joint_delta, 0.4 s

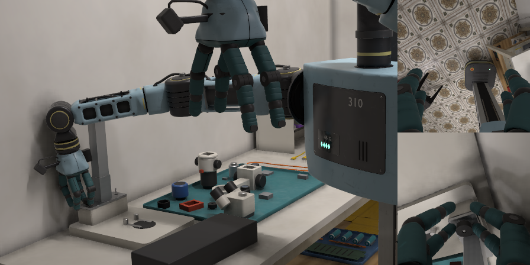R joints 83 68 -91 47 89 -90 65, 446 -614 83, -14 -2 -99, 10 -100 1, 19, tips 18 -19 130, 19 16 130, -19 21 131, -19 -20 131. L joints 132 34 -103 66 -62 115 -56, 494 237 430, 0 0 -100, 0 -100 0, 112, tips 19 66 131, 19 -66 131, -19 -66 131, -19 66 131. Torso joints 625. Base. Camera 887 901 567, -45 -87 -20, -88 47 -5

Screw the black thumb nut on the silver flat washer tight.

R490579511671454533202513t500495500i500507501m500505500r500495500 L500501500501500500500500 B500500500
